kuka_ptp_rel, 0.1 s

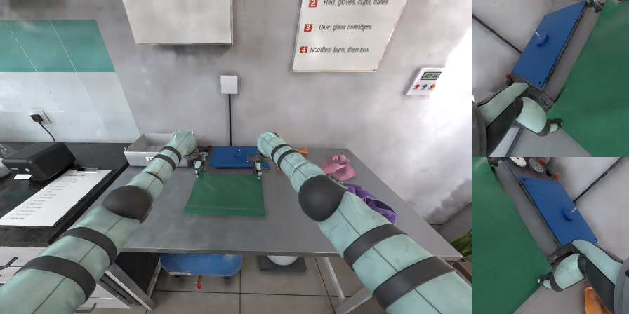R joints 92 8 -46 9 81 -75 24, 693 -80 25, -24 -6 -97, 94 24 -25, 20, tips 12 23 105, 18 56 106, 3 55 105. L joints 79 19 -14 28 61 -89 15, 697 182 26, -24 9 -97, -91 33 25, 20, tips 13 -23 104, 18 -56 105, 3 -56 105. Torso joints 242. Base. Head 2 27. Camera 155 3 495, 82 2 -57, 3 -100 0

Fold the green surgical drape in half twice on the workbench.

R: PTP_REL {A1 -0.21, A2 0.22, A3 -0.08, A4 0.63, A5 -0.03, A6 -0.20, A7 0.39}
R: GRIP(18.4)
R: SET_thumb({thumb_x 0.1, thumb_y 1.0, thumb_z 0.0})
L: PTP_REL {A1 0.03, A2 -0.01, A3 0.00, A4 -0.07, A5 -0.01, A6 0.04, A7 -0.04}
L: GRIP(18.7)
